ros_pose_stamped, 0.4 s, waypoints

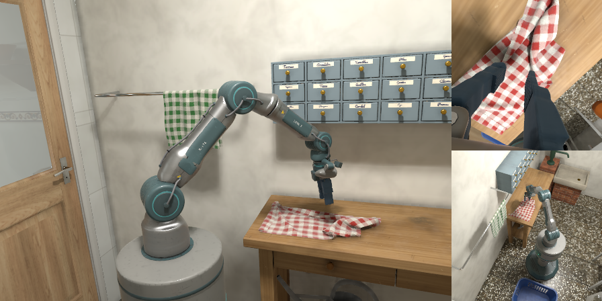R -1 -646 964, -7 -15 -99, -94 33 1, 39. Camera -977 181 1509, 90 -37 -25, -40 -92 -7
pose: {position: {x: -0.0007, y: -0.6461, z: 0.9638}, orientation: {x: 0.575, y: -0.814, z: 0.043, w: 0.071}}
gripper: {position: 0.0388}

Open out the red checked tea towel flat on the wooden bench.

pose: {position: {x: -0.1398, y: -0.7113, z: 0.9687}, orientation: {x: 0.501, y: -0.865, z: 0.014, w: 0.037}}
gripper: {position: 0.0478}
